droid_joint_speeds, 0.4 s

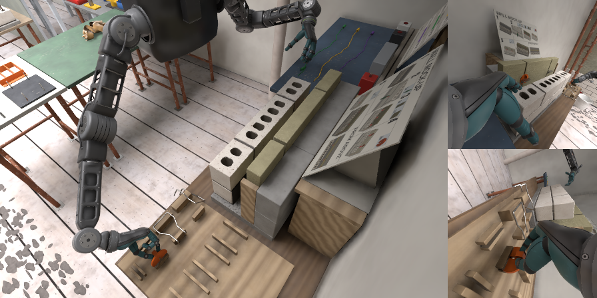R joints 26 47 -10 31 106 -82 -167, 506 -573 786, 66 12 -74, -17 99 1, 6, tips 16 32 123, 16 61 124, 6 43 73, -10 40 65. L joints -29 34 45 122 103 -86 -5, 323 370 1040, -14 -70 -70, -96 27 -9, 96, tips 15 12 123, 21 -106 124, 4 -106 125, -13 -107 122. Torso joints 400. Base. Camera 905 -542 1672, -50 39 -78, 67 74 -6

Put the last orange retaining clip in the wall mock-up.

[0.03, -0.01, -0.01, -0.04, -0.01, 0.00, -0.02, 0.89, -0.001, -0.004, 0.003, -0.002, 0.004, 0.002, 0.000, 0.000, 0.002, 0.000, 0.000, 0.000, 0.00, 0.00, 0.00, 0.00, 0.00, 0.00, 0.00, 0.00, 0.000, 0.000, 0.000, 0.000, 0.000, 0.000, 0.000, 0.000, 0.000, 0.000, 0.000, 0.000, 0.000, 0.000, 0.000, 0.000]
